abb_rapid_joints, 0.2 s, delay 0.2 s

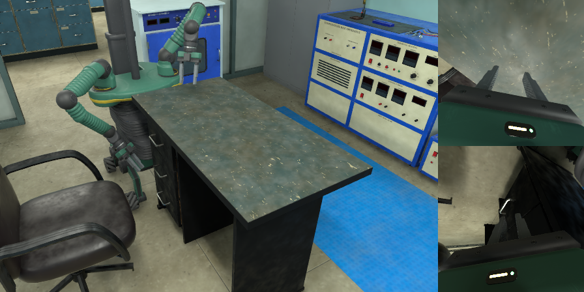R joints 49 91 16 127 -35 -49 -58, 365 -158 230, 56 37 -74, -55 84 0, 24. L joints 80 40 109 115 -35 63 -8, 441 134 708, 23 -25 -94, 73 69 0, 60. Torso joints 379. Base. Camera 1894 -593 1370, -71 45 -55, 53 85 0
T_ROB_R: MoveAbsJ [49.1,91.5,15.7,126.8,-35.2,-49.4,-57.8], vmax, fine, tool0;
T_ROB_R: g_MoveTo 23.7;
T_ROB_L: MoveAbsJ [80.4,39.7,108.7,114.6,-34.8,62.6,-8.2], vmax, fine, tool0;
T_ROB_L: g_MoveTo 59.9;
Set_torso [378.9];
Set_base [0.0,0.0,0.0];

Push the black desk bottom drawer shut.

Stop;
